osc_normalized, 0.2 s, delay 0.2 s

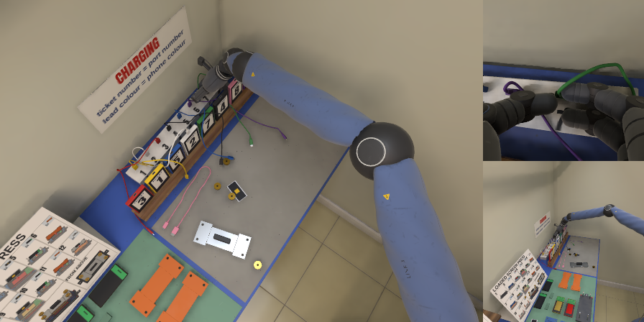R 442 -1282 875, 46 -24 -85, -67 -73 -15, 4, tips 0 -18 160, 15 7 160, -15 9 158. Base. Camera 427 -610 1880, -8 -35 -94, -98 19 1

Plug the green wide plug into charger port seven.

[-0.013, 0.013, 0.011, 0.021, 0.020, 0.007, 0.57, 0.000, -0.015, 0.002, 0.000, 0.037, -0.002, 0.000, 0.009, 0.001, 0.000, 0.000, 0.000]
